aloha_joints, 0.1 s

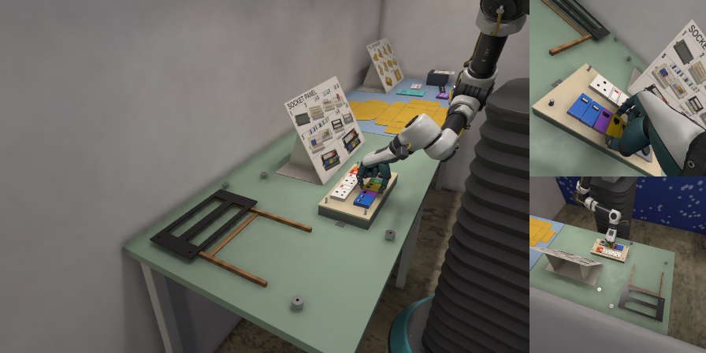R joints -36 12 119 -28 -81 90, 177 -374 58, -1 -1 -100, 19 -98 1, 24, tips 16 19 124, 16 73 125, 6 45 63, -11 43 56, -22 42 51. Torso joints 454. Base. Camera 1023 29 599, -61 -62 -48, -69 72 -4
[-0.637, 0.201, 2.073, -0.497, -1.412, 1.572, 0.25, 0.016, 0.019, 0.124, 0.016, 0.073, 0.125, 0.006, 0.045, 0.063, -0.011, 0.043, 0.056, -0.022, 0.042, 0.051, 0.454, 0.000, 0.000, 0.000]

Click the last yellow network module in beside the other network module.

[-0.634, 0.200, 2.051, -0.496, -1.397, 1.578, 0.10, 0.019, 0.049, 0.116, 0.019, 0.044, 0.116, 0.006, 0.045, 0.063, -0.011, 0.044, 0.055, -0.022, 0.042, 0.051, 0.453, 0.000, 0.000, 0.000]
